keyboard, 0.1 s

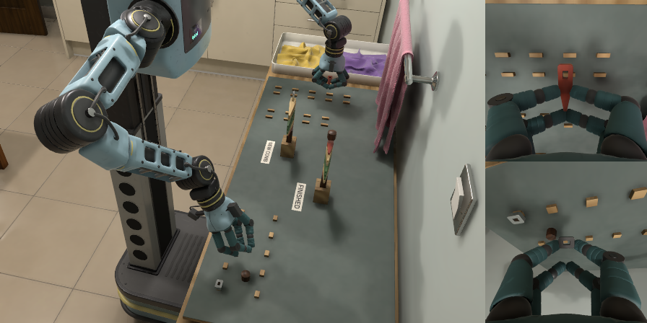R 15 892 716, 49 84 -22, 40 1 92, 17, tips 18 -15 131, 19 18 131, -19 7 129, -19 -8 128. L 309 903 1415, 0 100 0, 97 0 -23, 8, tips 19 11 109, 19 -13 109, -19 -5 107, -19 6 107. Base. Camera 976, 1 66 75, 100 -2 0

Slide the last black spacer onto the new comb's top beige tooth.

R> d7 r6 w5 i1 j2 x15 ring 0 1 -1 L> a2 r7 s3 x8
